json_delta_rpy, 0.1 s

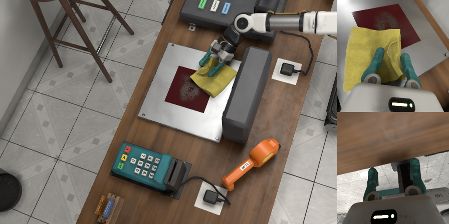R 399 46 59, 1 0 -100, 0 -100 0, 72. L 708 456 30, 45 66 -60, 81 -59 -4, 37. Camera 437 1037 1256, 26 -29 -92, -92 -36 -14

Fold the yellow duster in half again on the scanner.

{"left": {"position": {"x": -0.5, "y": -0.1, "z": 0.0}, "grip": 0.57}}
